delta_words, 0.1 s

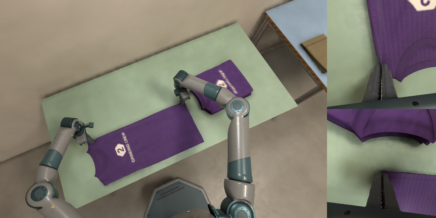R 85 1210 471, 7 99 -15, 40 -17 -90, 3. L -491 1209 217, 7 99 -15, 40 -17 -90, 4. Base. Camera 1234, -3 94 33, 100 3 0

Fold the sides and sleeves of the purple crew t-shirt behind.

R away 1 tipaway 0 close 1 L left 1 close 2 B500500500
